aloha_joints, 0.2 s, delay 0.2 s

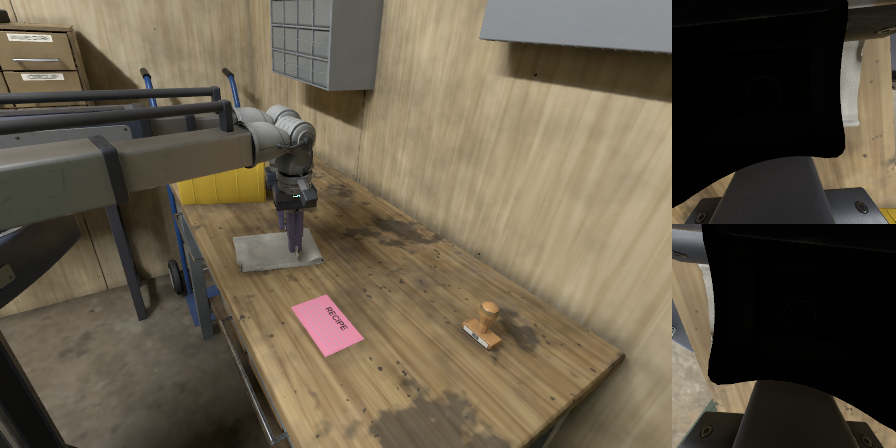R joints -57 170 170 0 -90 -65, 456 452 941, 0 1 -100, 85 53 1, 3. L joints 46 48 58 0 -90 -104, 402 537 941, 1 0 -100, -84 -54 0, 5. Torso joints 691. Camera 665 -145 1356, -18 85 -49, 97 23 6
[0.806, 0.048, 0.058, 0.004, -1.566, -1.812, 0.06, -0.991, 0.170, 0.170, 0.003, -1.563, -1.141, 0.03, 0.691]

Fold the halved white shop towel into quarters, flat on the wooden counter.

[0.849, 0.013, 0.022, -0.002, -1.572, -1.842, 0.00, -1.040, 0.138, 0.138, 0.004, -1.570, -1.106, 0.00, 0.691]
